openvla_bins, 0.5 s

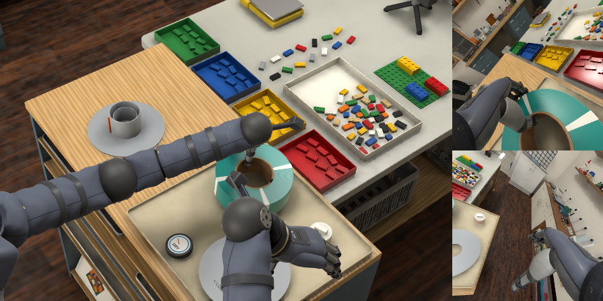R 120 203 1242, -3 67 74, 95 -21 22, 96, tips 15 -12 123, 21 106 124, 4 106 125, -13 107 122, -28 104 102. L 42 7 1730, -3 67 74, 27 72 -64, 43, tips 16 -16 125, 21 -75 125, 4 -73 125, -12 -70 121, -28 -72 109. Camera 2218, 3 -67 -74

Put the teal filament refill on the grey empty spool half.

128 128 128 128 128 128 255 128 128 128 128 128 128 128 128 128 128 128 128 128 128 128 127 128 127 128 128 128 74 128 128 128 128 128 128 128 128 128 128 128 128 128 128 128
